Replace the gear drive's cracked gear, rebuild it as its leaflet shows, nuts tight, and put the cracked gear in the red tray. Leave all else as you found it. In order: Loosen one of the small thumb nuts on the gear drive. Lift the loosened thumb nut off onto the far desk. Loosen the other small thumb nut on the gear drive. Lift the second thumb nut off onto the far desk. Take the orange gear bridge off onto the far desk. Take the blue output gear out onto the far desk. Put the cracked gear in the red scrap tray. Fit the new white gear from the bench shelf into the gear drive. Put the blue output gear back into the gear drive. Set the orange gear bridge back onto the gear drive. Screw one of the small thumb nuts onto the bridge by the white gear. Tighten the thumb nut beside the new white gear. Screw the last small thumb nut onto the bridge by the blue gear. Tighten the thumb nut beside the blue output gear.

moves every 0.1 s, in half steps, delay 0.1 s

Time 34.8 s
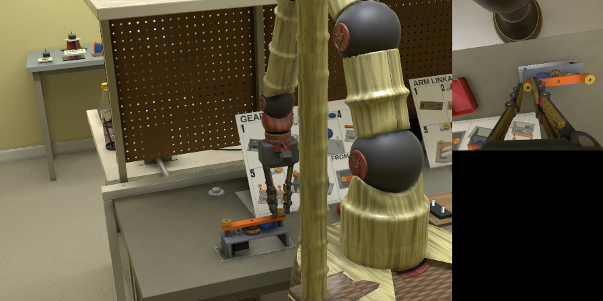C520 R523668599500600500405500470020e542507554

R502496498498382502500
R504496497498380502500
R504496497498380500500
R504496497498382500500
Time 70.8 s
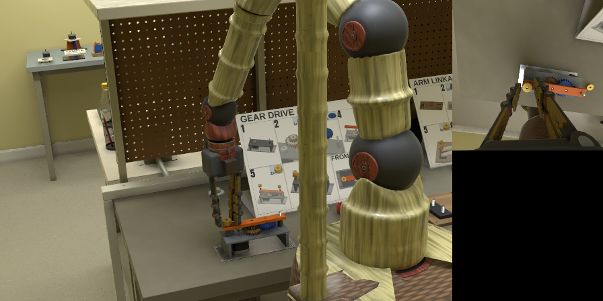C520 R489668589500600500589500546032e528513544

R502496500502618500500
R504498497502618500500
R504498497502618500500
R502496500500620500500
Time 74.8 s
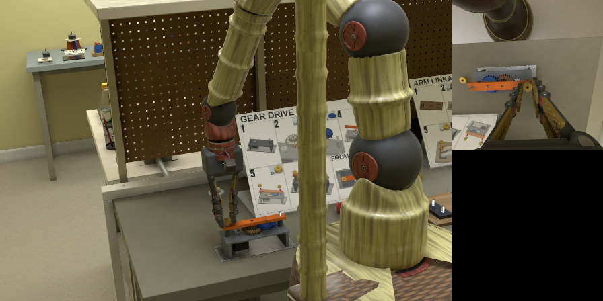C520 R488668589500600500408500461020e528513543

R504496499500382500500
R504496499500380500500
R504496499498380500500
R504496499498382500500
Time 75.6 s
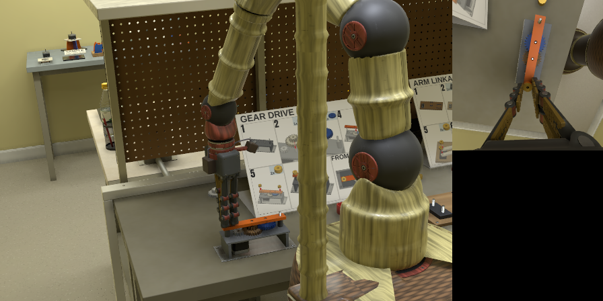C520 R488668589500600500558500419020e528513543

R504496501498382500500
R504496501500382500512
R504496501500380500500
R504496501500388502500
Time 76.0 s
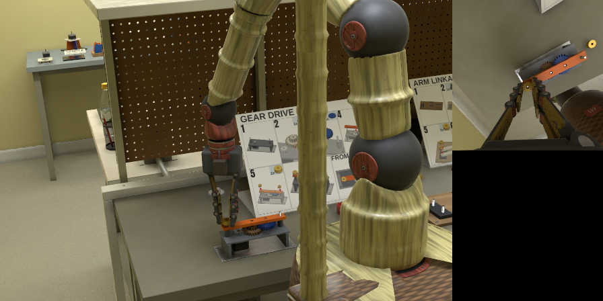C520 R488668589500600500600500494020e528513543

R504496501500430502500
hold
R502498498
hold
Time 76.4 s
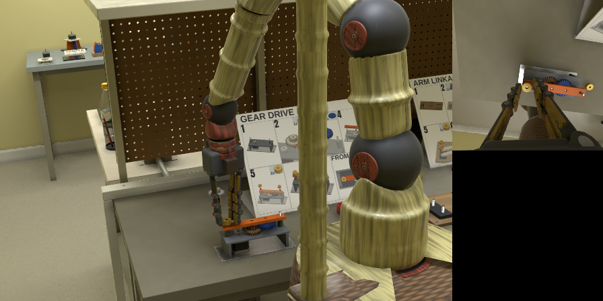C520 R489667589500600500589500546032e529513543

hold
R502496500500500500500
hold
hold
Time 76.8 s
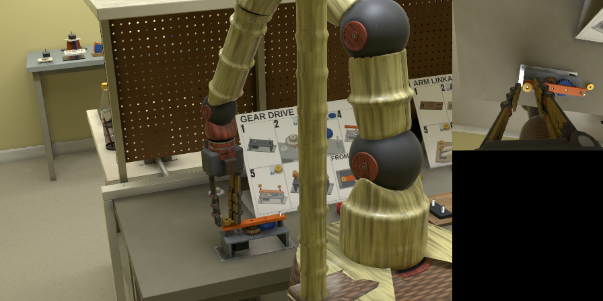C520 R488667589500600500589500546032e528513543

hold
R504498497500550500500
R504498497502600500500
R504496499502616500500
R502496500500618500500
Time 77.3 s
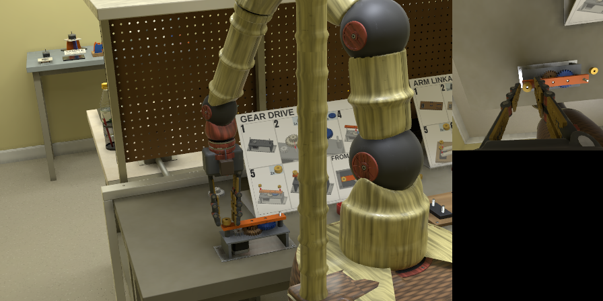C520 R489668589500600500599500511032e528513543

R502496500500620500500
R502498500500618498500
R502498500502618498500
R502498500502618500500
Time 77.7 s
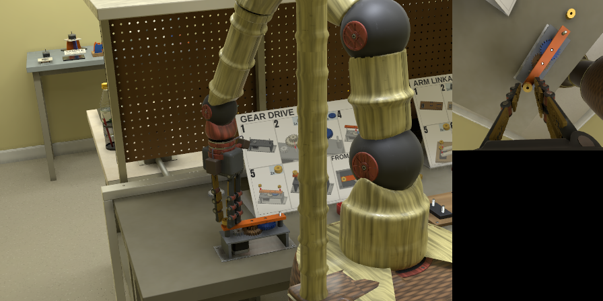C520 R488667589500600500571500430032e528513543

R504496497502618500500
R504496497500620500500
R502496500500620500500
R502496500500618500500
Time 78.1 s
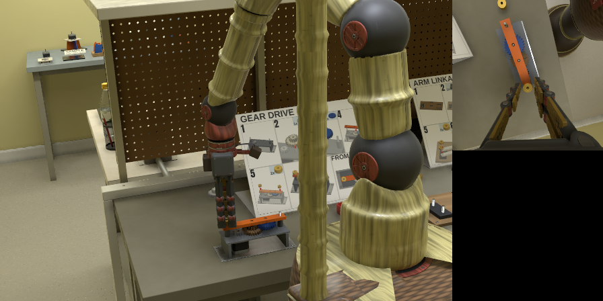C520 R488667589500600500489500401032e528513543

R502498500502618500500
R504498499502618500500
R504496497500618500500
R502496498500620500500
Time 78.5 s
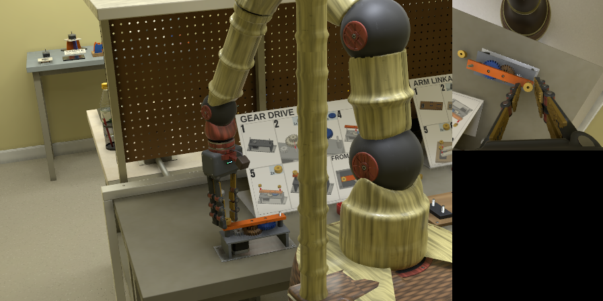C520 R488668589500600500416500446032e528514543

R502496500500620500500
R502498500500618500500
R502496500500618500500
R504496497502618498500
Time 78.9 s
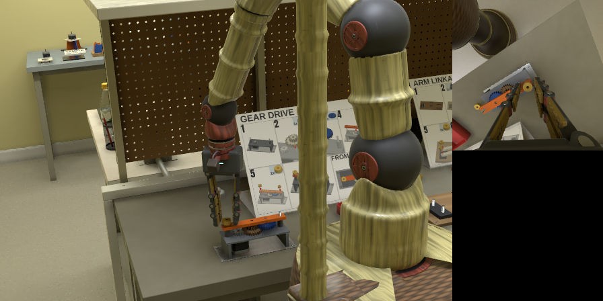C520 R488668589500600500405500532032e528514543

R504496499502618498500
R502498498502618500500
R502498500502618500500
R502496500500618500481
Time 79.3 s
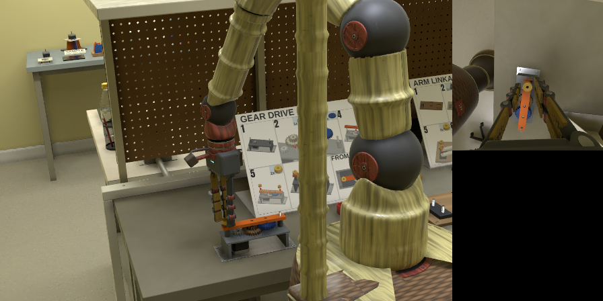C520 R488667589500600500466500594032e528514543

R502496500500620500500
R504498497502612500500
R504498497502568500500
R502496500500516500500
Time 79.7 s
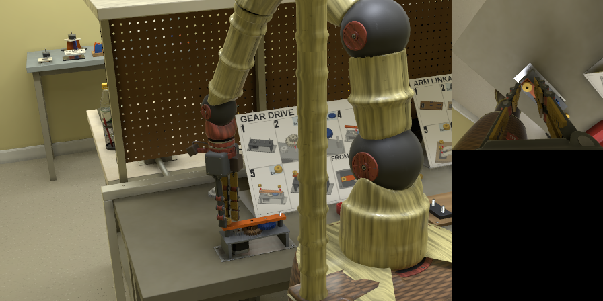C520 R489668589500600500551500586032e528514543

R502496500500454500500
R502496500500406502500
R504496499500384502500
R504496501498380500500
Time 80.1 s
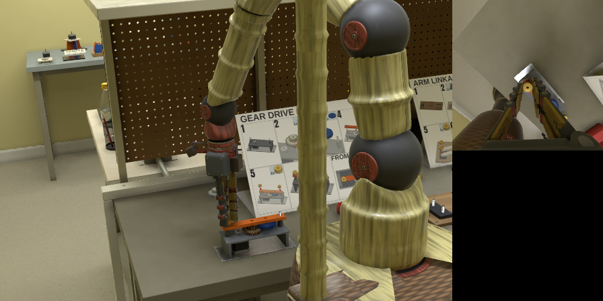C520 R488668589500600500527500596021e528514543

R504496501498380500500
R504496499500380502490
R504496499500380502500
R502496500500380500500
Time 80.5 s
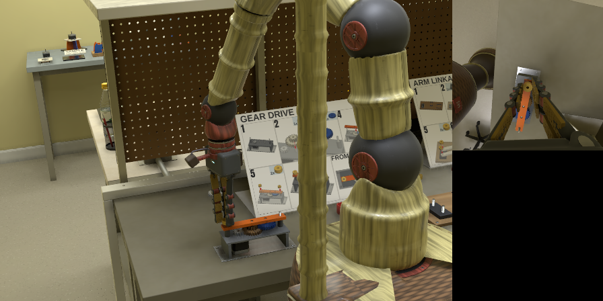C520 R488667589500600500442500581020e529513543

R502496500500382500500
R504496499498382500500
R504496499498380500500
R504496499498380500500
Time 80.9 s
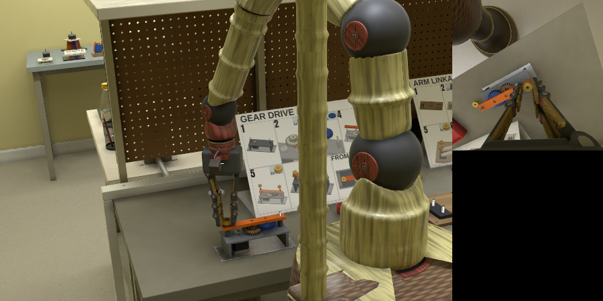C520 R488667589500600500400500505020e528514543

R504496499500382500500
R504496499500382500500
R504496499498382500500
R504496499498380500500
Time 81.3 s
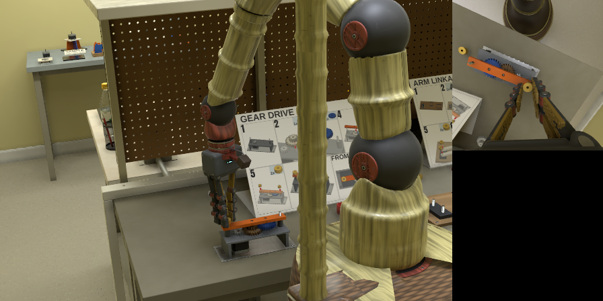C520 R488667589500600500434500425020e528513543

R504496499498380500500
R504496499498382500500
R504496499498382500500
R504496499498380500500
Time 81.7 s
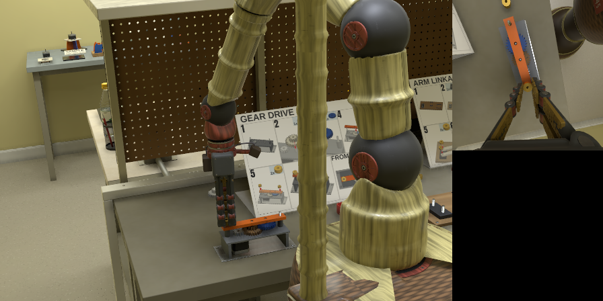C520 R488667589500600500517500401020e528513543

R504496499498380500500
R504496499498382500500
R504496499498382500500
R504496501500382500512
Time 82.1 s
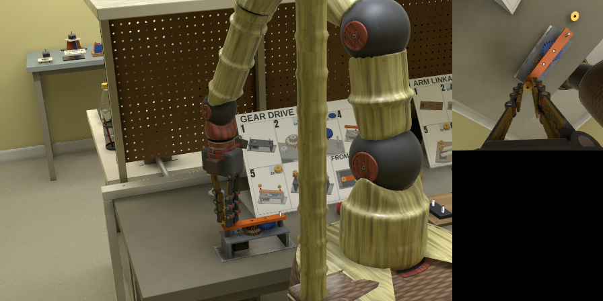C520 R488667589500600500588500452020e529513543

R504496501500382500500
R504496501500388500500
R504496501500430500500
R504496499500476500500
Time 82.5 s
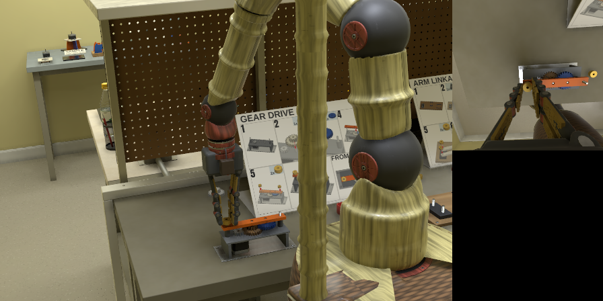C520 R488667589500600500593500536023e529513543

hold
hold
hold
hold
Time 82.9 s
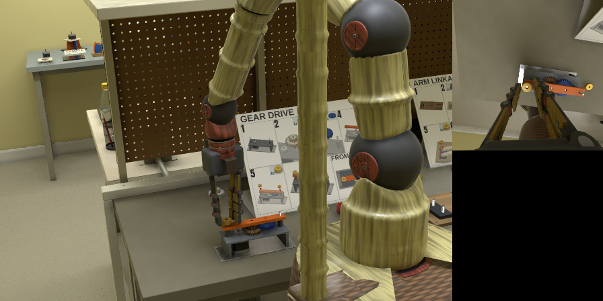C520 R489667589500600500589500546032e529513543

R502498500500550500500
R502498500500600500500
R502496498500618500500
R502496498502618500500
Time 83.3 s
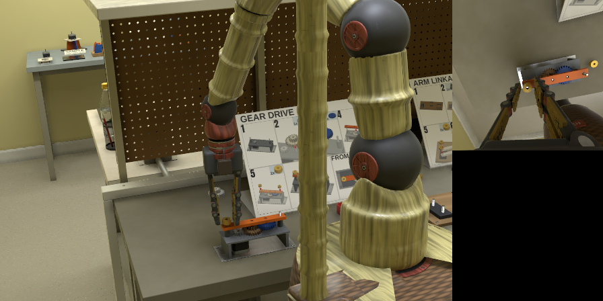C520 R488667589500600500600500500032e528513543

R504496499502618500500
R504498499500618500500
R502498500500618500500
R502496500502618498500
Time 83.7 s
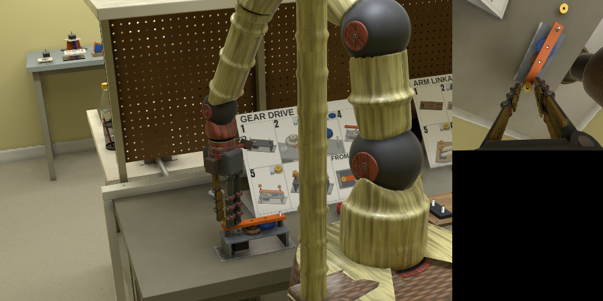C520 R489667589500600500563500422032e529513543

R502496500502618498500
R502496498500620500500
R504498497500620500500
R504496499502618500500
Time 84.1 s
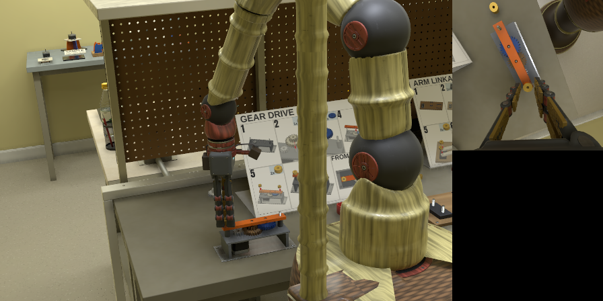C520 R488667589500600500478500402032e528513543

R502496500502618500500
R502496500500618500500
R502498500500618500500
R502498500502618500500
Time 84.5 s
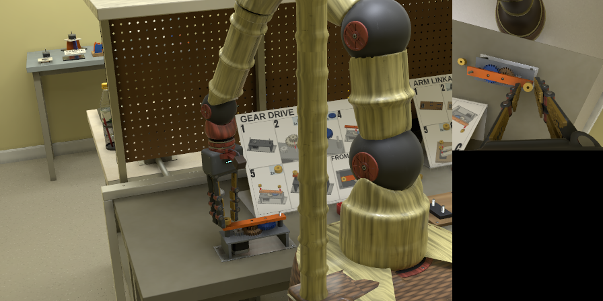C520 R488667589500600500410500456032e529513543

R504496497502618500500
R504496497500618500481
R502496500500620500500
R502498500500612500500
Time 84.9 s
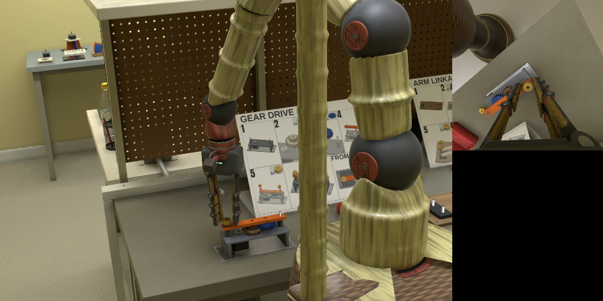C520 R489667589500600500409500542032e529513543

R502496500500568500500
R502496500500516500500
R502496498500454500500
R502496498500406502500
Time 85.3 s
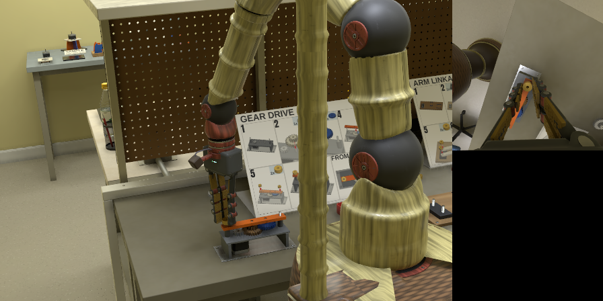C520 R489667589500600499430501571021e529513543

R502494500500384502500
R502494500500380500500
R502494500500380500500
R502494500498382500490
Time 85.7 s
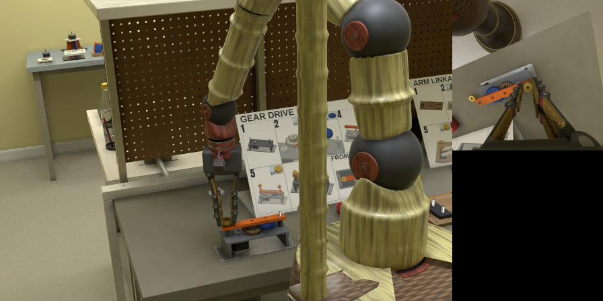C520 R488667589500600500400500493020e529513543

R502492500498382500500
R502492500498382502500
R502492500498382502500
R504490499498380500500
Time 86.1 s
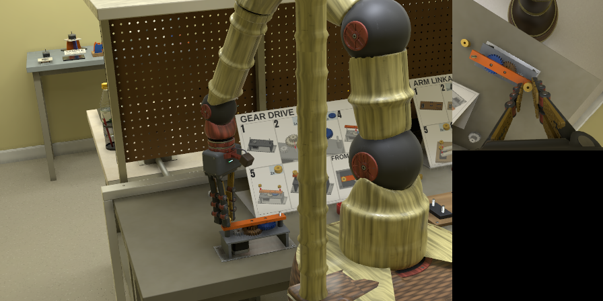C520 R488667589500600500442500418020e529513543

R504490499500380500500
R504490499498382502500
R504488499498382500500
R504488499500382500500
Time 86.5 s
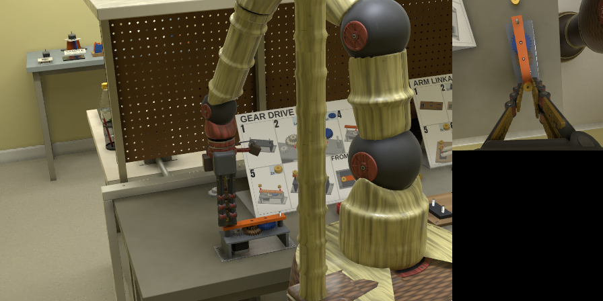C520 R488667589500600500528500404020e529513543

R504488499500380500500
R504490499498380500500
R504496499498382500500
R504498499500382500500
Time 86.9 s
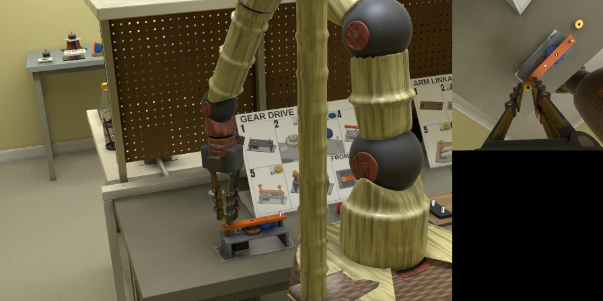C520 R488665589500600500593500462020e529513542

R504498499500382500500
R504496499500390500500
R506496499500432500500
R504496499500476500500
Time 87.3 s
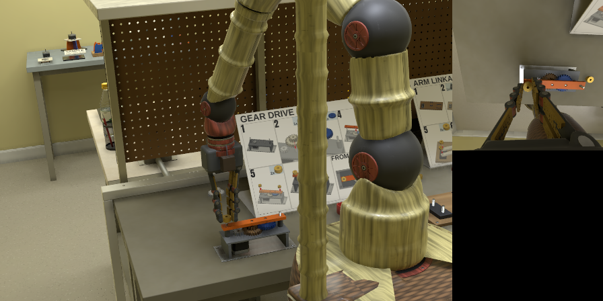C520 R488665589500600500591500542020e529513542

R504498499500496500500
hold
hold
R504484499500516500500
R500470498500536500500
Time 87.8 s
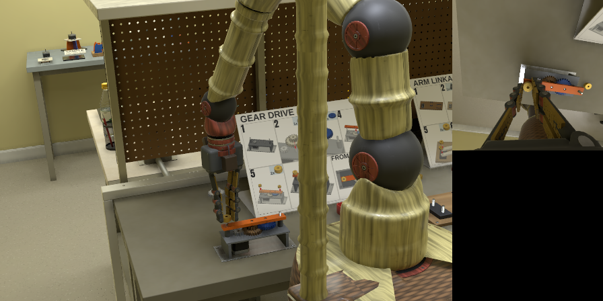C520 R488665589500600500588500547020e529513542

R483474493502562500500
R463488486502582498500
R451496484500596498500
R447500485500604500500
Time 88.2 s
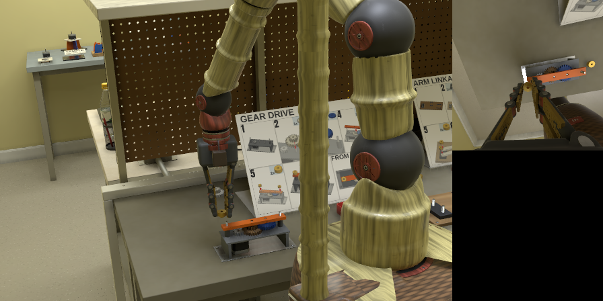C520 R484661587500600501600500505020e529511539

R453506486500606502500
R461512487502606502500
R472522489502608502500
R480532491500608502500
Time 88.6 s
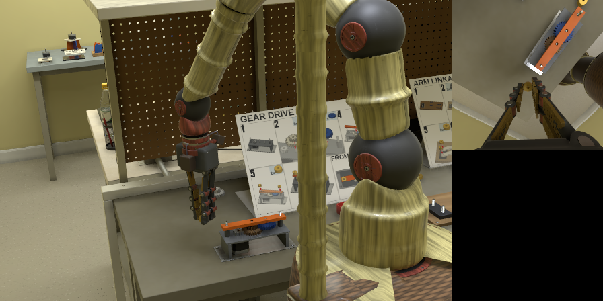C520 R473663585501600500574500433020e522514540

R489544496500606502500
R498550498500602500500
R502546498500590500500
R502538498502574500500
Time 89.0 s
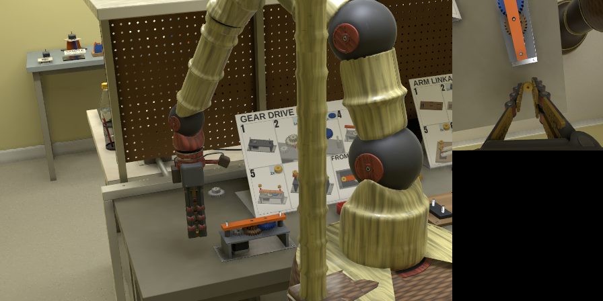C520 R470673584500600500504500400020e516520543

R504528497502552502500
R504520497500532502500
R504516499500516500500
R504516499
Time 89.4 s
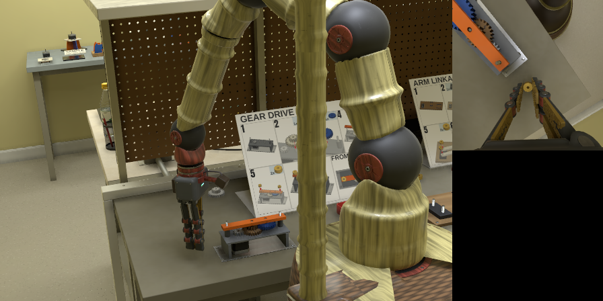C520 R470680583500600500463500407020e513524546

R502518500
R502518500
R502518500
R504514499
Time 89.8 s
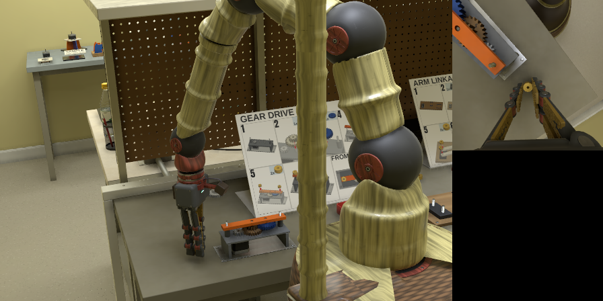C520 R470685583501600500461500408020e511527548

R504508497500500502500
hold
hold
R502498500500500500516
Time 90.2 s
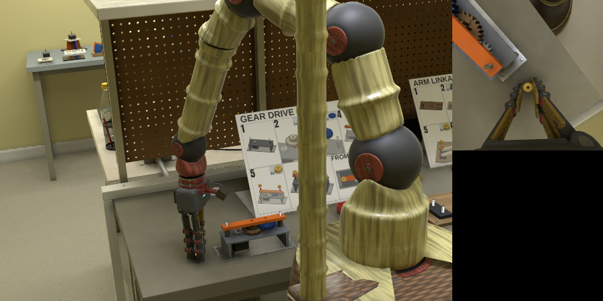C520 R470687583500600500461500408020e510528549

R502496500
hold
hold
hold
hold
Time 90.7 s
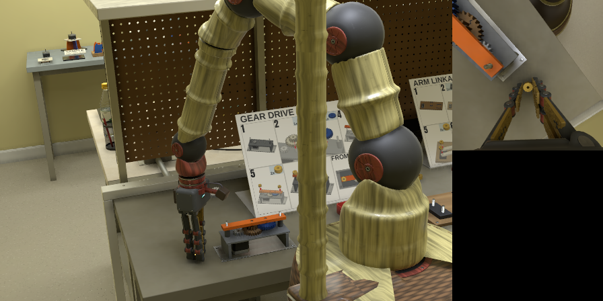C520 R470687584500600500461500408025e510528549

hold
hold
R502476498500508500500
R502456500500520500500
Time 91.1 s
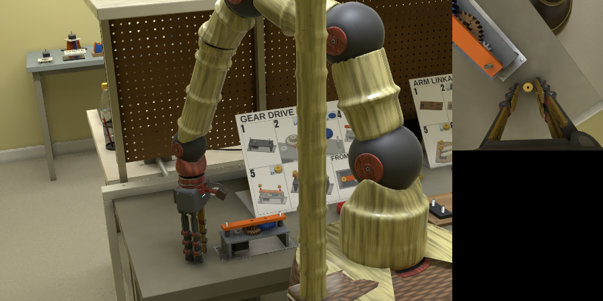C520 R470687584500600500461500408036e510528549

R502438500500544500500
R504430499500568500500
R504422501500588498500
R509418503500600498500
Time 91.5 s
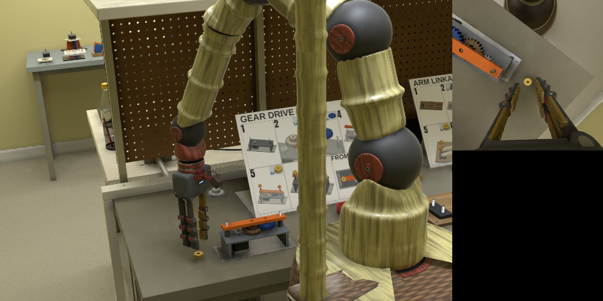C520 R470675583500600500434500425036e516521544

R523430506500606498500
R544448510500608500500
R566472517500606500500
R581486522500606498500
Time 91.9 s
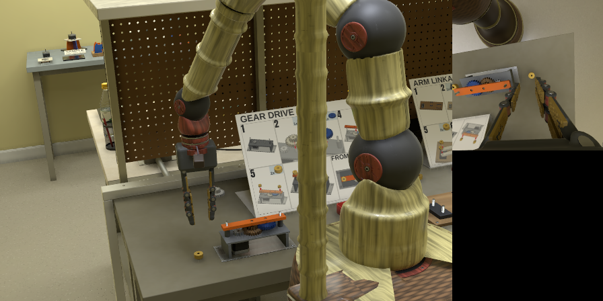C520 R475661585499600500400499494036e525512539

R588494525500606498500
R587496523502604498500
R581498520502594498500
R570498518502582498500
